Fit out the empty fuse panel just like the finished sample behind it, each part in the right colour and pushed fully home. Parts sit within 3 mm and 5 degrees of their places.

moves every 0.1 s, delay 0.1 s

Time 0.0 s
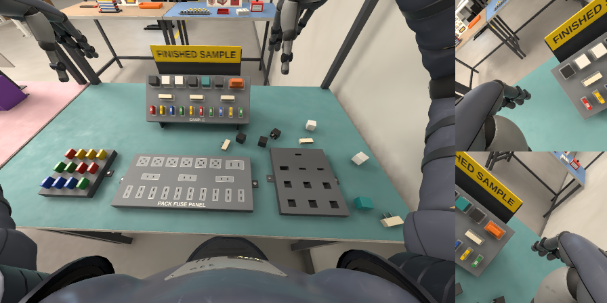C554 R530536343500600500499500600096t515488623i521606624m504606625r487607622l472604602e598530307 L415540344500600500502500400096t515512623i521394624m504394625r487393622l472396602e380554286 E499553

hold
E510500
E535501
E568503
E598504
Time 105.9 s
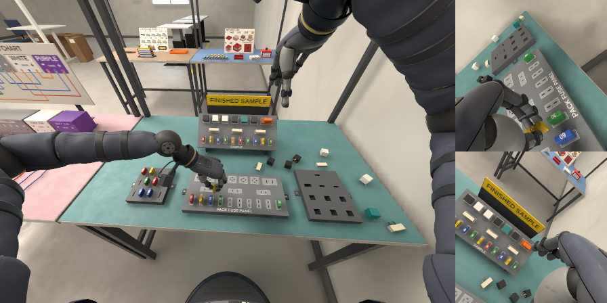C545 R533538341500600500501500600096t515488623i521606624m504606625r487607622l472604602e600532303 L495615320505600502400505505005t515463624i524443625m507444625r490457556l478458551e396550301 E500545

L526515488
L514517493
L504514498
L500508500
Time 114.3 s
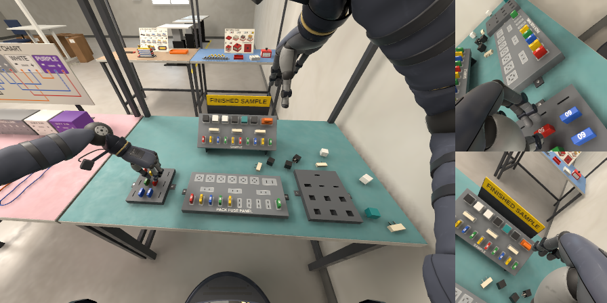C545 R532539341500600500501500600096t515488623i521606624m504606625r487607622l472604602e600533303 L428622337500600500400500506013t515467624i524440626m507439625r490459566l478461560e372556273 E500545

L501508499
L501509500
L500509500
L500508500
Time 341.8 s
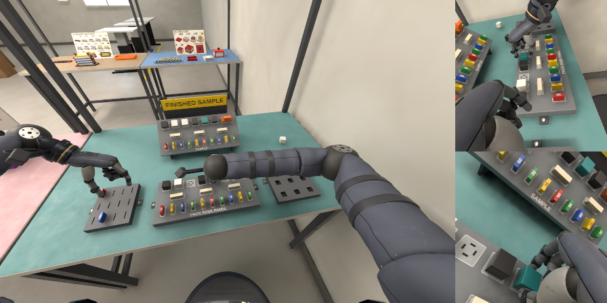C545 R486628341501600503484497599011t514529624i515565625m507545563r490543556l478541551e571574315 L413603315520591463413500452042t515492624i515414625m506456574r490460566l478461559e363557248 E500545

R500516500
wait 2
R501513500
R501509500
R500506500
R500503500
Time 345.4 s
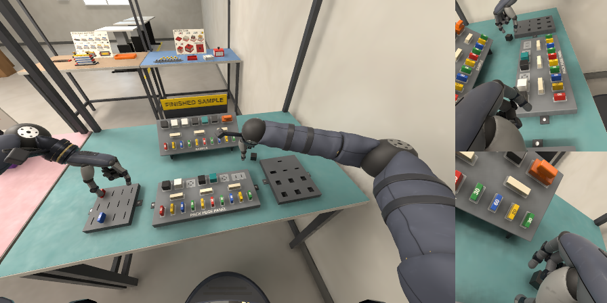C545 R521616366500600499507501600025t515519624i515575625m506543574r490540566l479539560e594565308 L413603314520591463413500452042t515492624i515414625m506456574r490460566l478461559e364557246 E500545

R528507520501506500500
R523512516500506500500
R515511512500504500500
R510509507500503499500
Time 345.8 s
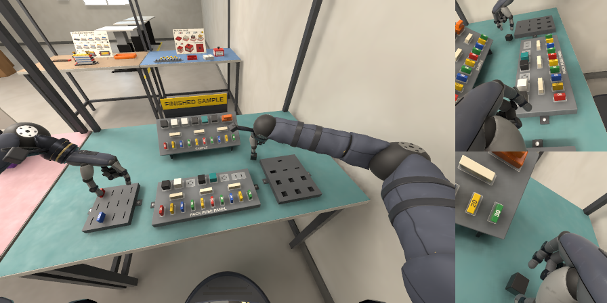C545 R531619373500600500515500599025t515519624i515575625m506543574r490540566l479539560e598566306 L413603314520591463413500452042t515492624i515414625m506456574r490460566l478461559e364557246 E500545

R505504503
hold
R500500500
hold
B501500500
B510500500
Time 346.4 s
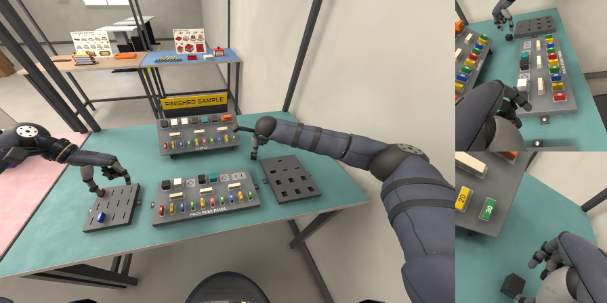C545 R533620374501600500517500599025t515519624i515575625m506543574r490540566l479539560e598566306 L413603314520591463413500452042t515492624i515414625m506456574r490460566l478461559e364557247 E500545

B525500500
B539500500
B546500500
B546500501
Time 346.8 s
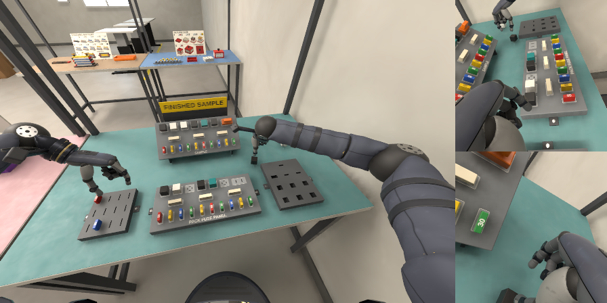C545 R533620374501600500517500599025t515519624i515575625m506543574r490540566l479539560e598566309 L413602315520591463413500451042t515492624i515414625m506456574r490460566l478461559e364557250 E500545

B537500501
B521500500
hold
hold
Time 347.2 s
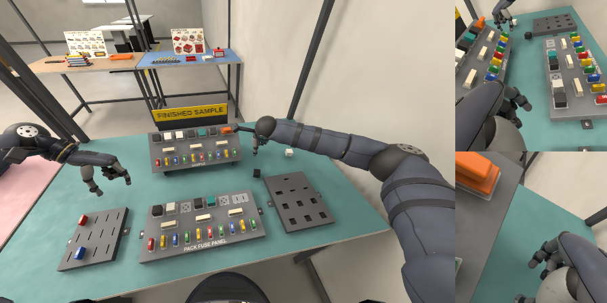C545 R533621373501600499517501599025t515519624i515575625m506543574r490540566l479539560e598566304 L413603314520590462412500452042t515492624i515414625m506456574r490460566l478461559e364557245 E500545

hold
hold
hold
hold
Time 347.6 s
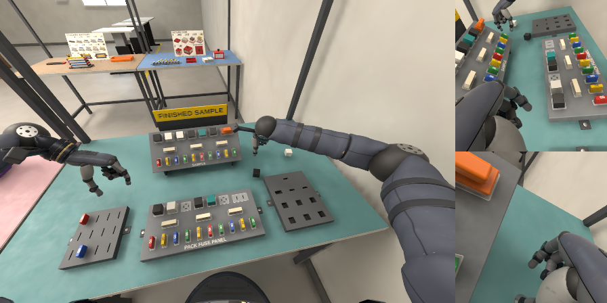C545 R533620374501600500517500599025t515519624i515575625m506543574r490540566l479539560e598566306 L413603314520591463413500452042t515492624i515414625m506456574r490460566l478461559e364557246 E500545

hold
hold
hold
hold
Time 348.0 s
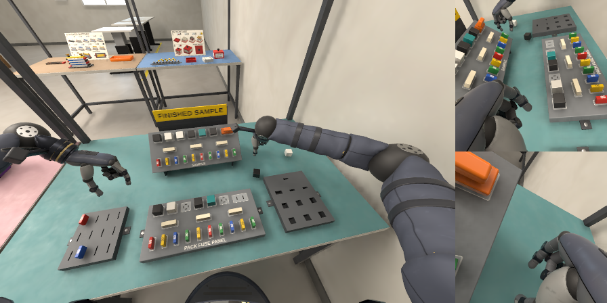C545 R533620374501600500517500599025t515519624i515575625m506543574r490540566l479539560e598566306 L413603314520591463413500452042t515492624i515414625m506456574r490460566l478461559e364557247 E500545

R500501502500498502500t500491500i500509500
R501500504500496505500t500489500i500511500
R501500507500494509500
R501501510500492511500
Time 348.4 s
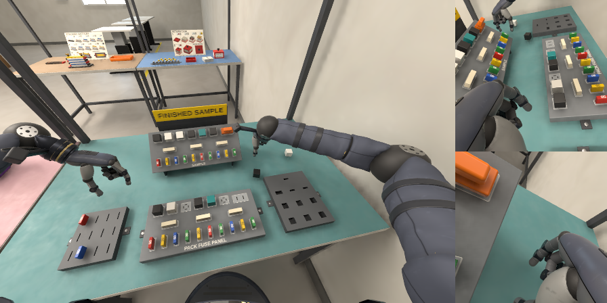C545 R532620375496600500512501599037t515511624i515583625m506543574r490540566l479539560e600567305 L413603314520591463413500452042t515492624i515414625m506456574r490460566l478461559e364557246 E500545

R502502511500491512500
R502501511499491513500
R501501510499491513500
R501501511500491512500
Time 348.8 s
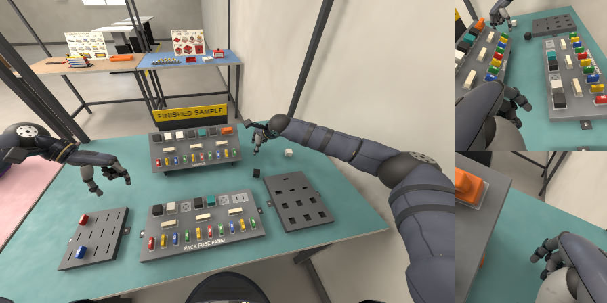C545 R532620380478597497499503600041t515508624i515585625m506543574r490540566l479539560e604570302 L413603314520591463413500452042t515492624i515414625m506456574r490460566l478461559e364557246 E500545

R502502511500492512500
R502501511500492513500
R500502511500491513500
R499503510500491512500
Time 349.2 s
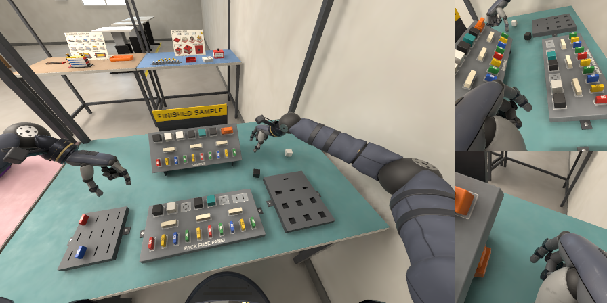C545 R532621384461592492485502599041t515508624i515585625m506543574r490540566l479539560e604574300 L413603314520591463413500452042t515492624i515414625m506456574r490460566l478461559e364557246 E500545

R494505508499492512500
R490506507497493513500
R487508506496493513500
R488509506496492512500
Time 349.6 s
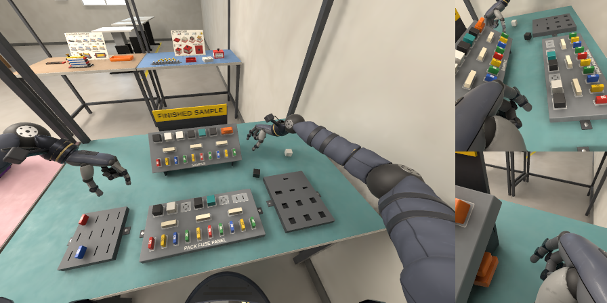C545 R528623388446582484473501596041t515508624i515585625m506543574r490540566l479539560e598581302 L413603314520591463413500452042t515492624i515414625m506456574r490460566l478461559e364557246 E500545

R489508505497493511500
R490506504498494510500
R493505503498496507500
R495502502499498505500
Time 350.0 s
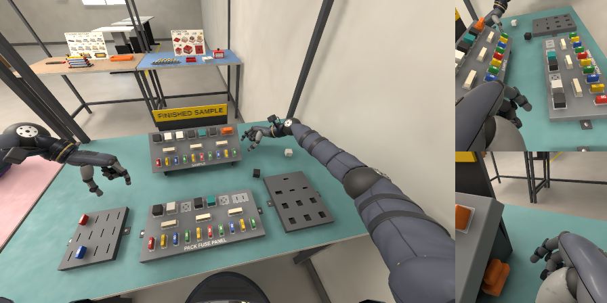C545 R523625389435572474463501593041t515508624i515585625m506543574r490540566l479539560e588585305 L413603314520591463413500452042t515492624i515414625m506456574r490460566l478461559e364557246 E500545

R497501501
hold
hold
hold
R498501498
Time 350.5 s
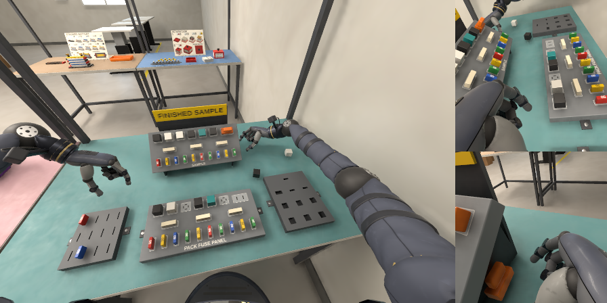C545 R522626390434570473463500593041t515508624i515585625m506543574r490540566l479539560e586586305 L413603314520591463413500452042t515492624i515414625m506456574r490460566l478461559e364557246 E500545

R495503496499499500500
R491505494
R488506493
R487506493e503502498
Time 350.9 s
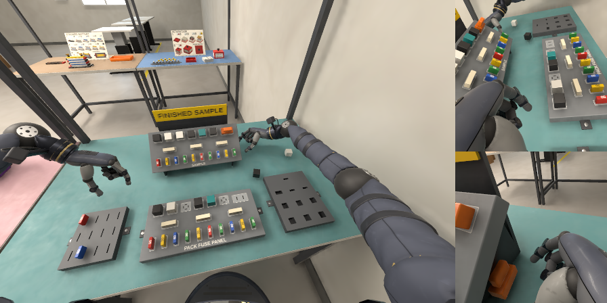C545 R519627388434569472462501592041t515508624i515585625m506543574r490540566l479539560e586587304 L413603314520591463413500452042t515492624i515414625m506456574r490460566l478461559e364557246 E500545

R487504493e503501498
R487502494
R488502495
R491502496
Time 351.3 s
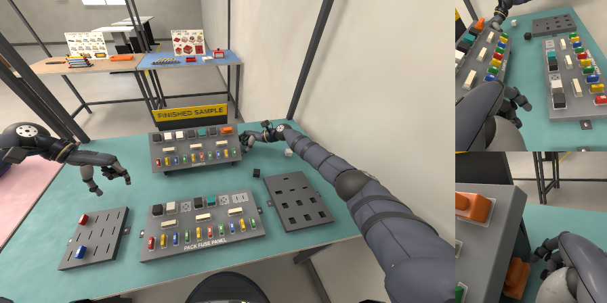C545 R514629385434570472462501592041t515508624i515585625m506543574r490540566l479539560e587588304 L413602314520591463413500452042t515492624i515414625m506456574r490460566l478461559e364557246 E500545

R494501497
R497500499
R499500500
hold
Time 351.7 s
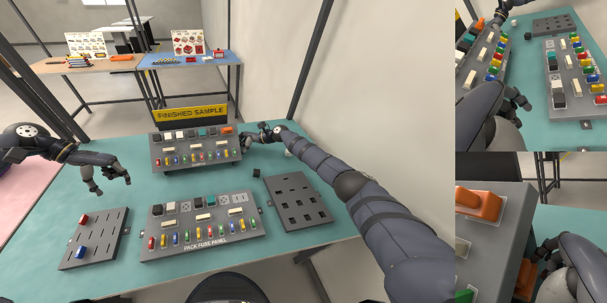C545 R511629384434570472462501592041t515508624i515585625m506543574r490540566l479539560e586588304 L413602314520591463413500452042t515492624i515414625m506456574r490460566l478461559e364557246 E500545

hold
Rt500506500i500495500
Ri500494500
Rt500506500
Rt500504500i500495500
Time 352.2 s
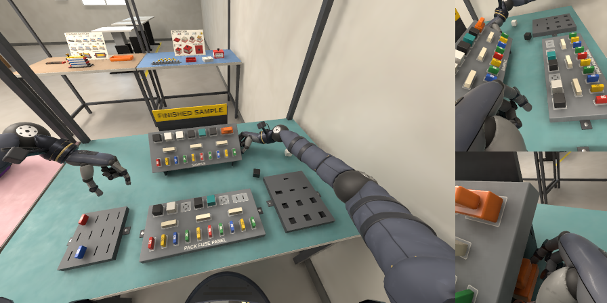C545 R511629384434570472462501592033t515514624i515580625m506543574r490540566l479539560e586588304 L413602314520591463413500452042t515492624i515414625m506456574r490460566l478461559e364557246 E500545

Rt500503500i500495500
Rt500503500i500495500
Rt500502500i500498500
Rt501509499i501492499m500500498r500500499l500500498
Rt501515498i501485498m500500497r500500497
Rt501517497i501484497m500500497l501500497
Rt501518497i502482497m500500497r500500497
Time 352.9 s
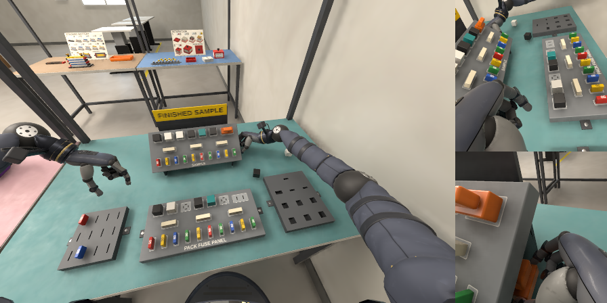C545 R511629384434570472462501592028t515516624i515576625m506543572r490540564l479539558e586588304 L413602314520591463413500452042t515492624i515414625m506456574r490460566l478461559e364557246 E500545

Rm500500497r500500497l501501497
R503498501t501518497m500500497r500500497
R505496502m500500497r500500497l500500498
R510496504m500500497r500500497l500500498
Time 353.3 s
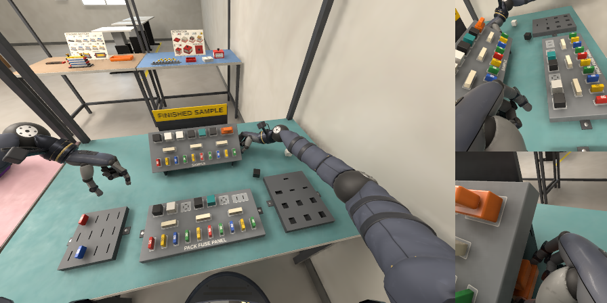C545 R512629384434570472462501592028t515517624i515576625m506543568r490540560l479540555e587588304 L413602314520591463413500452042t515492624i515414625m506456574r490460566l478461559e364557246 E500545

R514497506
R517496506m501500497r500501498l500501498
R517495505
R517494505
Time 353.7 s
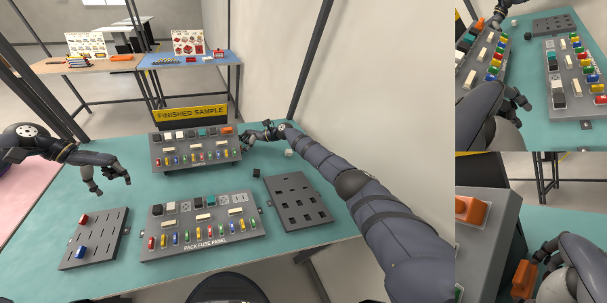C545 R518628387434569472462501592028t515517624i515576625m506543565r491540558l479540552e587587304 L413602314520591463413500452042t515492624i515414625m506456574r490460566l478461559e364557246 E500545

R517492504m500501499r499501499l500501499
R515490502
R513488500
R511488499t502518497m500501499r500502499
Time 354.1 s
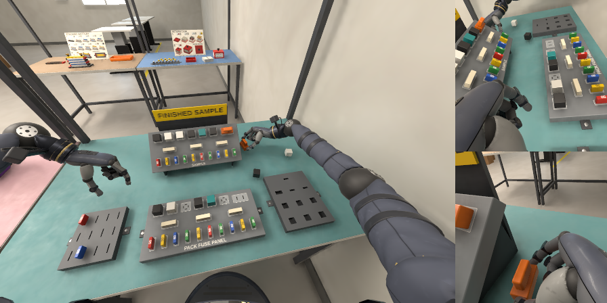C545 R525624388434570472462501592029t515517624i515576625m507544563r490541557l478542551e590585304 L413602314520591463413500452042t515492624i515414625m506456574r490460566l478461559e364557246 E500545

R510490499
R507492499
R504494499
hold
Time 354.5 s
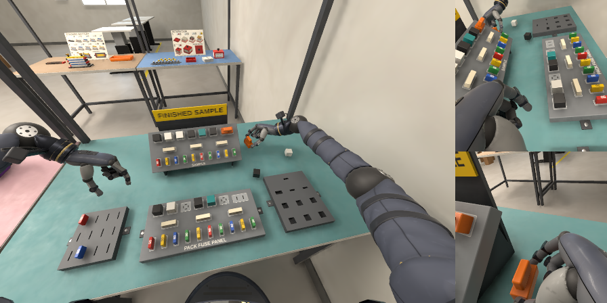C545 R529620388434570472462501592029t515517624i515576625m507545562r490543556l478542551e593584303 L413602314520591463413500452042t515492624i515414625m506456574r490460566l478461559e364557246 E500545

hold
hold
R503498497500497500500
R505495494500494500500
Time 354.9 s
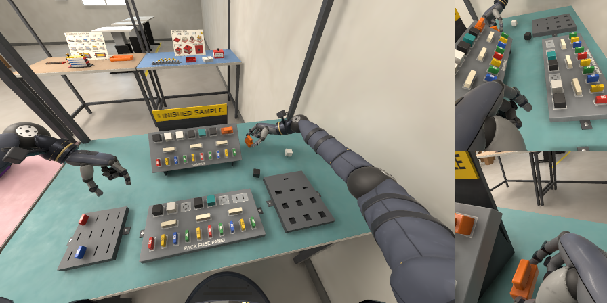C545 R529619387434570471460501592029t515517624i515576625m507545562r490543556l478542551e593583303 L413602314520591463413500452042t515492624i515414625m506456574r490460566l478461559e364557246 E500545

R508493491500490500500
R511492488500486500500
R512490486500484500500
R511490485500484500500
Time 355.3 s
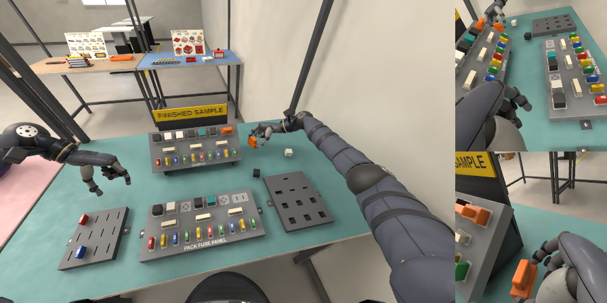C545 R534616382441570459444501583029t515517624i515576625m507545562r490543556l478542551e591581305 L413602314520591463413500452042t515492624i515414625m506456574r490460566l478461559e364557246 E500545

R507491483500484500500e496489506
R504493480500484500500e498491504
R501495477500484500500
R497496475500484500500
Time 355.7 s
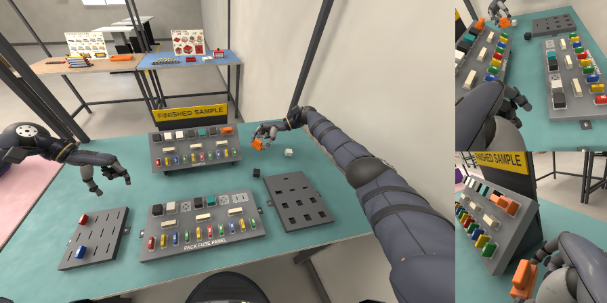C545 R536613373452570447426500567029t515517624i515576625m507545562r490543556l478542551e591578307 L413602314520591463413500452042t515492624i515414625m506456574r490460566l478461559e364557246 E500545

R495497474500484500500
R495497474499484500500
R495496474499485500500
R495496474500485500500
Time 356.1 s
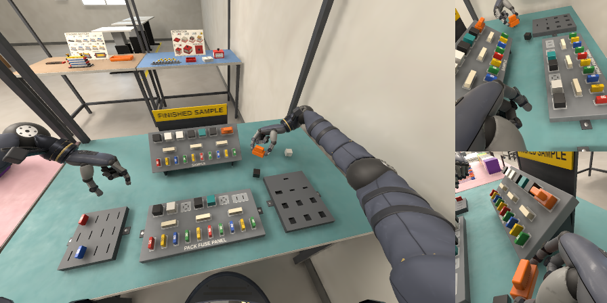C545 R535612363464570438414501550029t515517624i515576625m507545562r490543556l478542551e591578306 L413602314520591463413500452042t515492624i515414625m506456574r490460566l478461559e364557246 E500545

R495496474500484500500
R494497473499484500500
R488499471499484500500e500502499
R483501470500484500500e500503499
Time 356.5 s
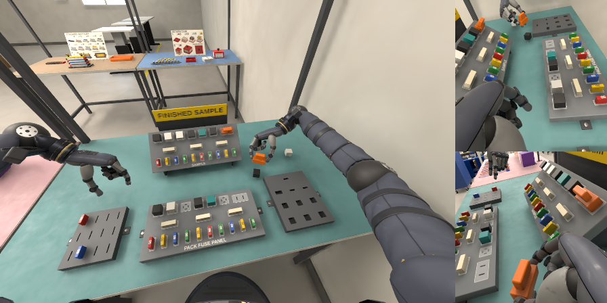C545 R532611349482570431403501526029t515517624i515576625m507545562r490543556l478542551e592580305 L413602314520591463413500452042t515492624i515414625m506456574r490460566l478461559e364557246 E500545

R479502469500484500500e496505499
R476502468500485500500e493507500
R475502467500485501500e492507500
R477503467499485500500
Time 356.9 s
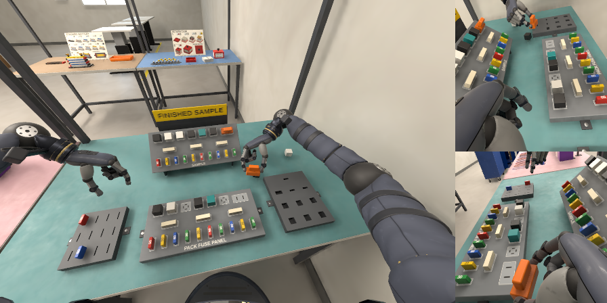C545 R523612335498570429400500503029t515517624i515576625m507545562r490543556l478542551e590582305 L413603314520591463413500452042t515492624i515414625m506456574r490460566l478461559e364557246 E500545

R477506469499486500500
R478509472499487500500
R482514477499491500500
R487516484499494499500
